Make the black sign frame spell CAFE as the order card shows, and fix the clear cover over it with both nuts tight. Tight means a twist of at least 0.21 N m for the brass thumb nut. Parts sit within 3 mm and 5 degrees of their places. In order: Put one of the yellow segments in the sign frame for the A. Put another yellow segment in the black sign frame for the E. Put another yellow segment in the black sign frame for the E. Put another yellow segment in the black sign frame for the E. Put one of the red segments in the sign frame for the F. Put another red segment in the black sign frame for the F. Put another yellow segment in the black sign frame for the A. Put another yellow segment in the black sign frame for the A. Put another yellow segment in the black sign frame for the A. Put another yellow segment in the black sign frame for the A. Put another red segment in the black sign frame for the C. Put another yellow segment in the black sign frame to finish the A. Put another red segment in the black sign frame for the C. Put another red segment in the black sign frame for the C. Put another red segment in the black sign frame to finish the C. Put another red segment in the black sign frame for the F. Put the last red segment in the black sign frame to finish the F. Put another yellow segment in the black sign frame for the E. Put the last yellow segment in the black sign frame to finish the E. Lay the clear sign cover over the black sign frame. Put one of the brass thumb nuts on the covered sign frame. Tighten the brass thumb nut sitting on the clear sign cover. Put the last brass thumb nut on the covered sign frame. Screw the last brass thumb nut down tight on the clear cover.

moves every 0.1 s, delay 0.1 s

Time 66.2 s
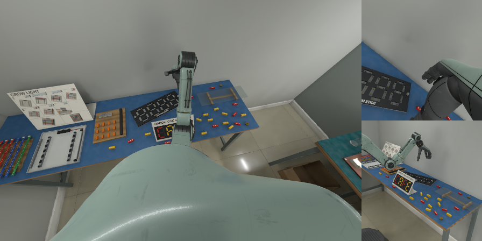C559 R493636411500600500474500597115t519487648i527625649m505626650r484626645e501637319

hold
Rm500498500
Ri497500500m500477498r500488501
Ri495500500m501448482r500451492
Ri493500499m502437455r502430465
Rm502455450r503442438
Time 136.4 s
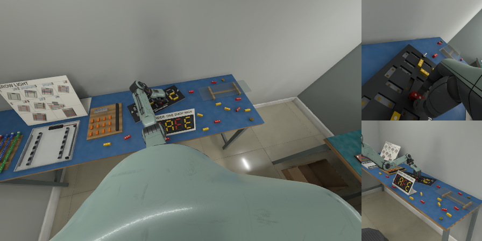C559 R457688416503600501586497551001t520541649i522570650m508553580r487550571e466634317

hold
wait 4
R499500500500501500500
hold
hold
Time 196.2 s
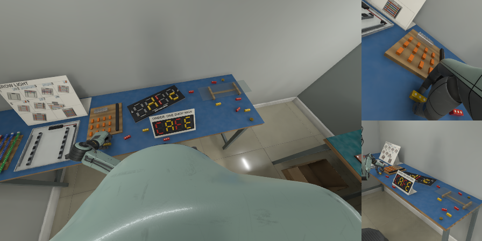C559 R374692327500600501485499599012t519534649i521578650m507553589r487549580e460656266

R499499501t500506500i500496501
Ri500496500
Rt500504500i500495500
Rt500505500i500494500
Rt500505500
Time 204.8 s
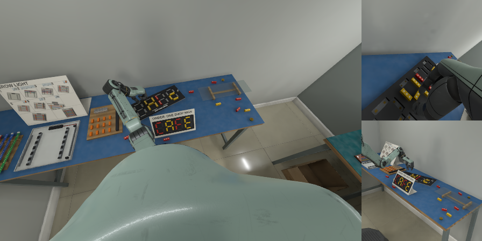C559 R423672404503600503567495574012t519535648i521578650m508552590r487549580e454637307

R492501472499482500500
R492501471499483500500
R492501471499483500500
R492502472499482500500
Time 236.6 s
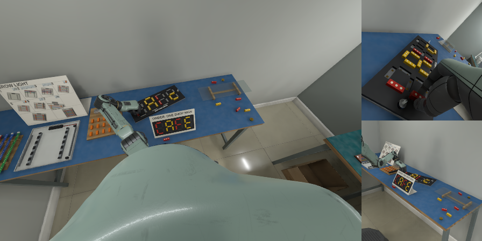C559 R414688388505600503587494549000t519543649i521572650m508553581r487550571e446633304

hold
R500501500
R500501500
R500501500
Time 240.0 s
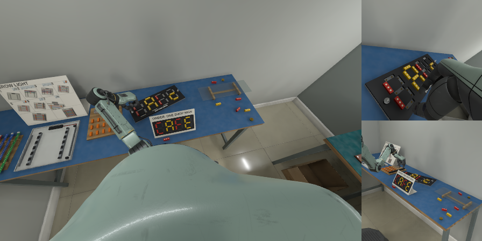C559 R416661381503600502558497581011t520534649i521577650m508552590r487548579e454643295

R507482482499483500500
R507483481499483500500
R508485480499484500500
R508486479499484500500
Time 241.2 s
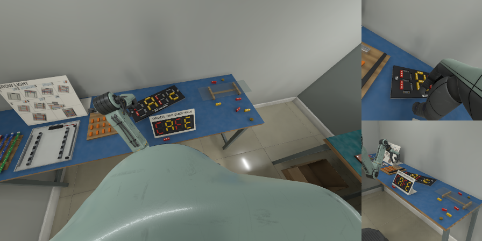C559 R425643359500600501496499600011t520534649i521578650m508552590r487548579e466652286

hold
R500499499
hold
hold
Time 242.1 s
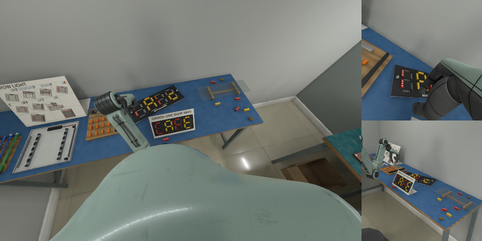C559 R425642357500600500492500600011t520534649i521577650m508552590r487548579e466652286

B501500476
R501500501 B502500470
B502500465
B502500461
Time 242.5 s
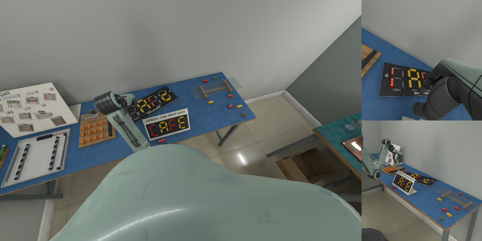C559 R425642357500600500492500600011t520534649i521578650m508552590r487548579e465652286

B502500456
B503500451
R501500500 B503500448
B503500445
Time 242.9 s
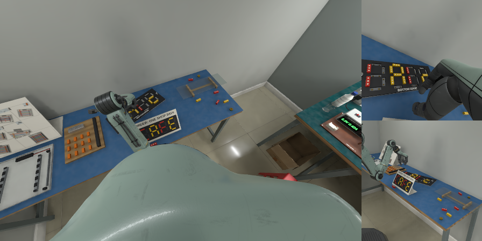C559 R425642357500600500492500600011t520534649i521578650m508552590r487548579e465652286

B503500441
B504500438
B504500436
B504500435
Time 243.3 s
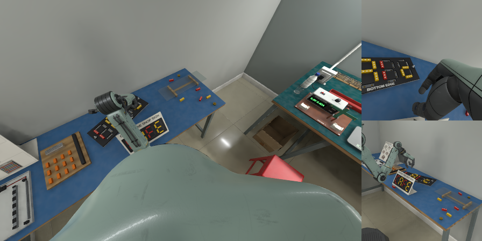C559 R425642357500600500492500600011t520534649i521578650m508552590r487548579e466652286

B504500433
B504500432
B503500432
B503500433
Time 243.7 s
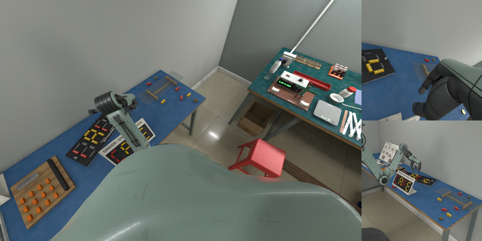C559 R425642357500600500492500600011t520534649i521578650m508552590r487548579e466652286

B504500432
B504500433
B504500435
B504500438
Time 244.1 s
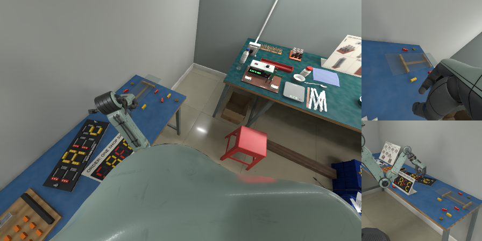C559 R425642357500600500492500600011t520534649i521578650m508552590r487548579e466652286

B503500441
B503500443
B503500446
B503500450
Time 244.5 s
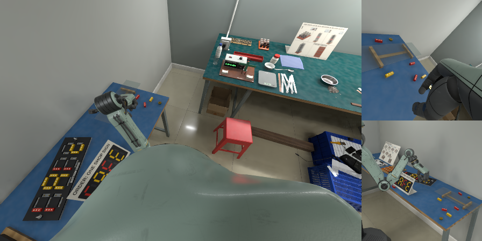C559 R425642357500600500492500600011t520534649i521578650m508552590r487548579e466652287

B503500455
B503500459
B502500463
B502500468
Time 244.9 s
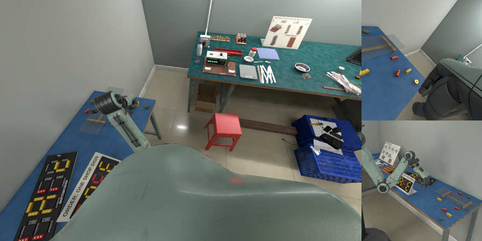C559 R425642357500600500492500600011t520534649i521578650m508552590r487548579e465652286

B501500474
B501500479
R499500499 B501500485
B501500491
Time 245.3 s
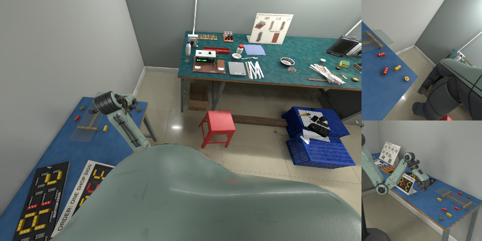C559 R425642357500600500492500600011t520534649i521578650m508552590r487548579e466652286

B501500496
B505500499
B515500500
R499500501 B527500500
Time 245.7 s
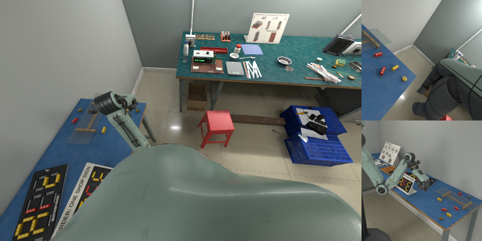C559 R425642358500600501492499600011t520534649i521577650m508552590r487548579e466652288

B537500499
B544500499
B550500499
B554500499
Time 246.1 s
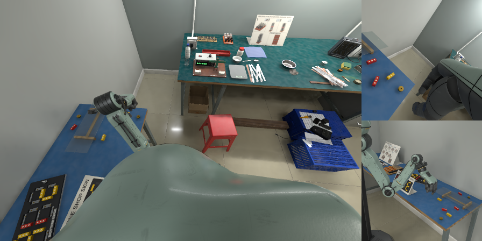C559 R425642357500600500492500600011t520534649i521578650m508552590r487548579e467652283

B555500499
B553500499
B549500500
B543500500
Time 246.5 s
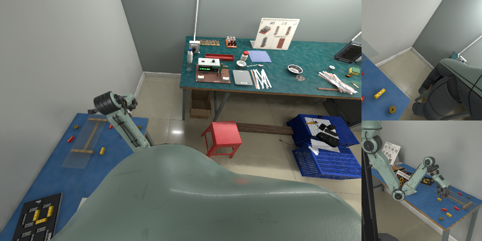C559 R425642357500600500492500600011t520534649i521578650m508552590r487548579e466652286

B533500500
B523500500
B512500500
B503500502
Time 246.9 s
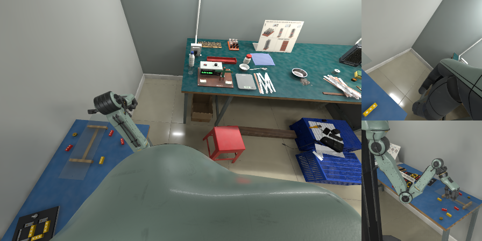C559 R425642357500600500492500600011t520534649i521578650m508552590r487548579e466652285

B500500506
B500500513
B500500519
B501500524
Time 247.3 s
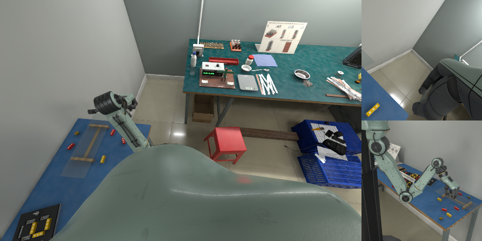C559 R425642357500600500492500600011t520534649i521578650m508552590r487548579e466652286

R499500500500499500500 B502500528
B502500533
B502500538
R500500499 B502500543
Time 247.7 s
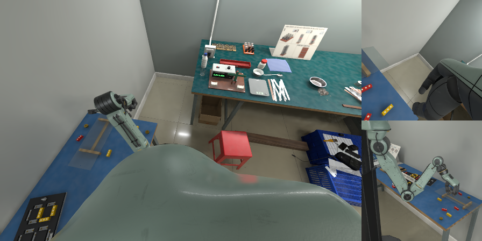C559 R425642357500600500491500600011t520534649i521578650m508552590r487548579e466652286

B502500548
B503500551
B503500554
B503500558
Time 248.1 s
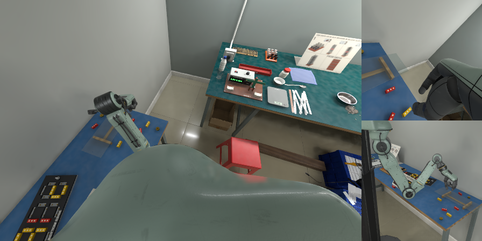C559 R425642357500600500491500600011t520534649i521578650m508552590r487548579e466652286

R499500500 B503500561
B503500563
B504500565
B504500567
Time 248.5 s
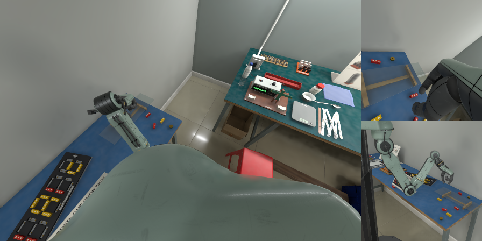C559 R425642357500600500491500600011t520534649i521578650m508552590r487548579e466652286

B504500568
B503500568
B503500568
B504500567
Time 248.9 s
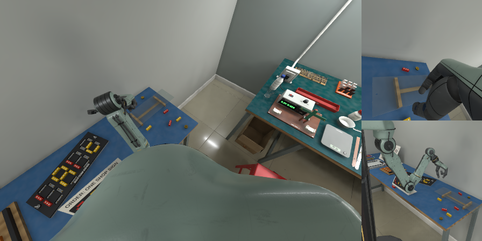C559 R425642357500600500491500600011t520534649i521578650m508552590r487548579e467652287

B504500567
B504500566
B504500564
B503500561
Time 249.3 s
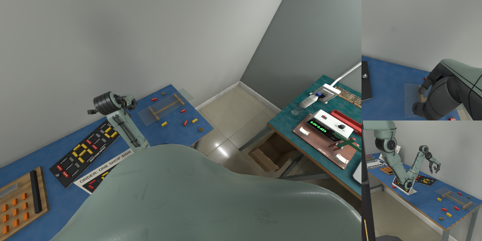C559 R425642357500600500491500600011t520534649i521578650m508552590r487548579e467652287

B503500558
B503500555
B503500552
B503500548
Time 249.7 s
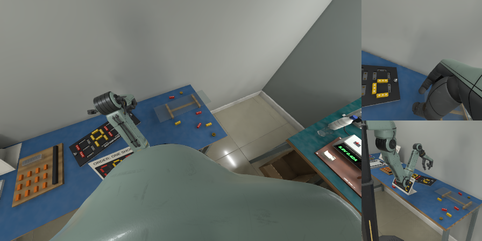C559 R425642357500600500491500600011t520534649i521578650m508552590r487548579e467652287

R501500500 B502500544
B502500539
B502500534
B502500529
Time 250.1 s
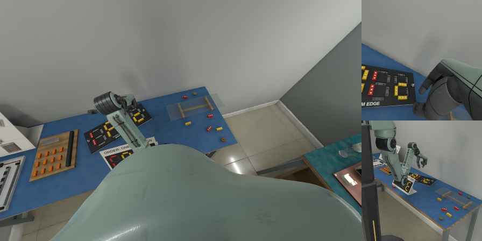C559 R425642357500600500491500600011t520534649i521577650m508552590r487548579e466652286

B501500524
B501500519
R501500500 B501500513
B501500507
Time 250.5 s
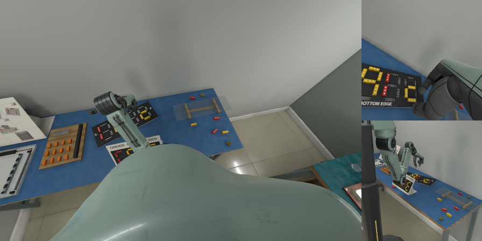C559 R425642357500600500491500600011t520534649i521578650m508552590r487548579e466652286

R501500501
hold
hold
hold
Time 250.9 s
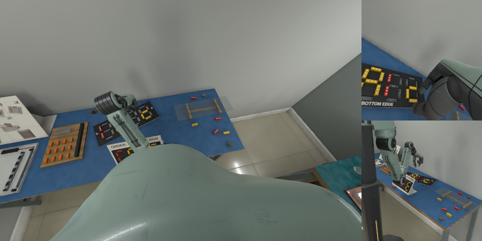C559 R425642357500600500491500600011t520534649i521578650m508552590r487548579e466652286

R500501500
Re503497496
Re506493493
Re507491491
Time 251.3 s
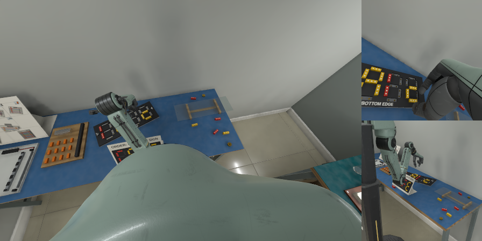C559 R425644357500600500491500600011t520534649i521578650m508552590r487548579e467653286

Re508490490
Re509488489
Re509487489
Re508488489
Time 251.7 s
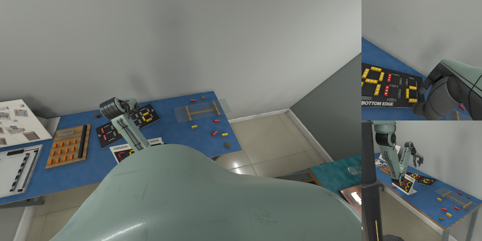C559 R425652357500600500491500600011t520534649i521578650m508552590r487548579e471656281

R500500499e507489491
Re506490493
R500499500e504493495
hold
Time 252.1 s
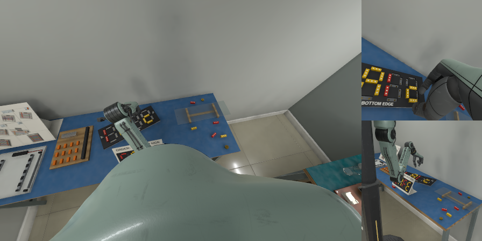C559 R425658357500600500491500600011t520534649i521578650m508552590r487548579e473657278

hold
hold
hold
R499499492t500501500i500499500
R499500482t500502500i500498500m500500499
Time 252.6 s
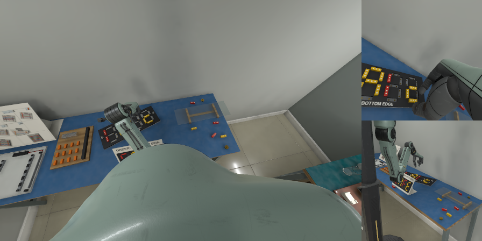C559 R425658355500600500491500600011t520535649i521577650m508552590r487548579e474657276

R499500472t500505499i501496499m500500497r500501497
R498500464500499500500t499500500i500499500m500501500r500500501
R498499457t500499500
R498500453500498500500
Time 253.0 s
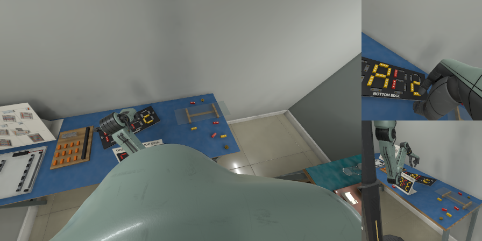C559 R424658340500600501491499600009t520536648i521576650m508553589r487548580e478660268

R497500453500498500500i500501500
R498500453500498500500
R498501453499497500500
R497502453499497500500
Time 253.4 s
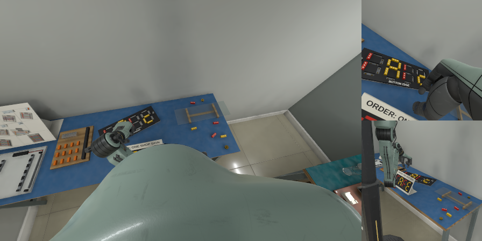C559 R423658319500600503487497599010t520536648i521576650m508553590r487548580e484662258

R497506453
R497513455499498499500
R497523460499497500500
R499532466499498500500
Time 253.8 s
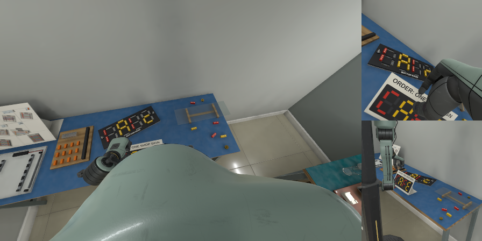C559 R422664300500600503484497599010t520536648i521576650m508553590r487548580e495663252

R500539474500498500500
R499543480500497500500
R499545484
R500544488499499501500
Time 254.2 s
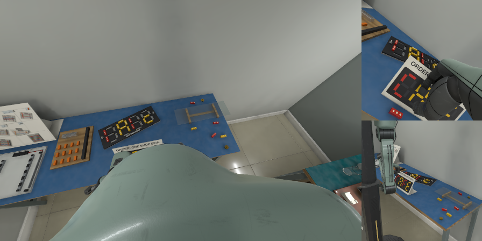C559 R421679291500600504481496598010t520536648i521576650m508553590r487548580e506662250

R500540493
R500535496
R499530499
R499525501
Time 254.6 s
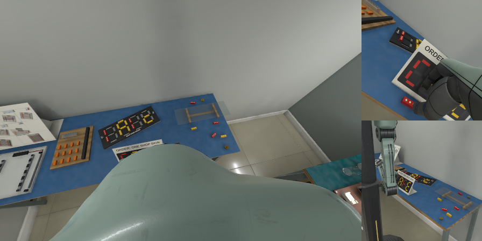C559 R421698288500600504481496598010t520536648i521576650m508553590r487548580e515661250

R500518502
R500512501
R500506500
hold
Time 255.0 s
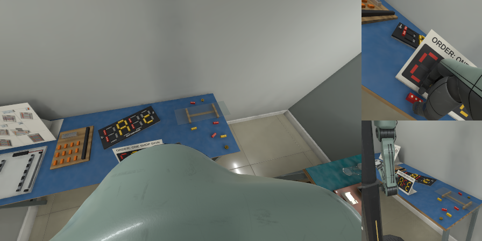C559 R421704288499600504480496598010t520536648i521576650m508553590r487548580e516660250

hold
R500500501
R500502501
R499504501
R499505501
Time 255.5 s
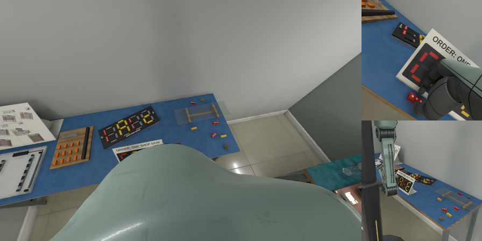C559 R421704288499600504480496598010t520536648i521576650m508553590r487548580e517660250

R499506501
R500506501
R500505500
R500504500
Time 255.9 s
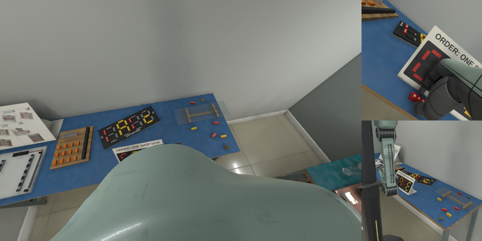C559 R421707289499600504480496598010t520536648i521576650m508553590r487548580e517660249

R500503500
R500502500
hold
hold
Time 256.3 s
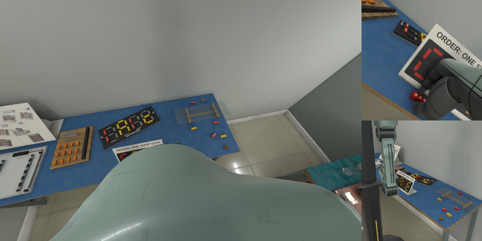C559 R420708289499600504480496598010t520535648i521576650m508553590r487548580e517660249

Rt500499500i500501500
Rt500503500i500497500
R501501500t500504500i500496500
hold
Rt499503500i500496500
Rt499503500i500496500
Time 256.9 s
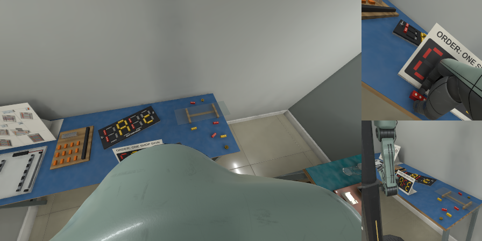C559 R421708289499600504480496598004t520540648i521572650m508553590r487548580e517660249

Rt500503500i501496500
Rt501500500i500499500
Rt501503499i501496499m500499498r500500498
Ri501495498m500499496r500500496
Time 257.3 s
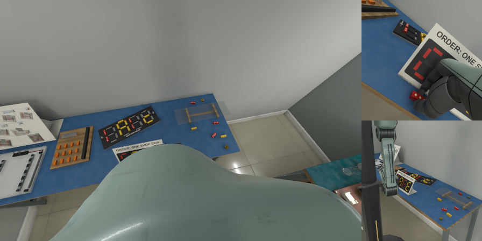C559 R421708289499600504480496598003t520540649i521571651m508553590r487548580e517660249

Rt500505499i501494499
Rt500505499m500500496r500500496
Rm500500496r500500497
Rm500500496r500500497
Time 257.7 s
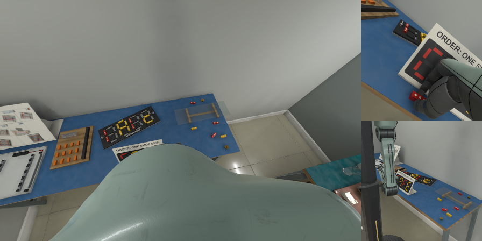C559 R421708289499600504480496598002t520541649i522570651m508552584r487548575e517660249

Rm500500497r500501497
hold
hold
R500492499
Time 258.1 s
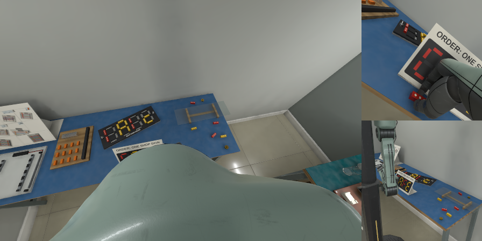C559 R421708289499600504480496598002t520541649i522570651m508552581r487549572e517660249

R500483498
R497473496
R492467494
R481468493
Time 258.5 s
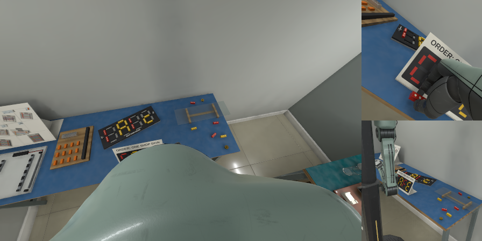C559 R420699287499600504480496598002t519541649i522570651m508552581r487549572e516661250

R469473493
R459482493500499499500
R454492493500498499500
R453497494500497500500
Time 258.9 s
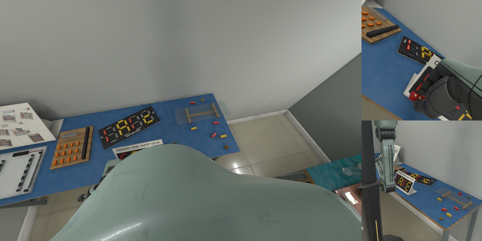C559 R403689284500600504479496598002t519541649i522570651m508552581r487549572e494663252

R453497497500495501500
R454497505500495501500
R457498514500495500500
R462499525500494501500
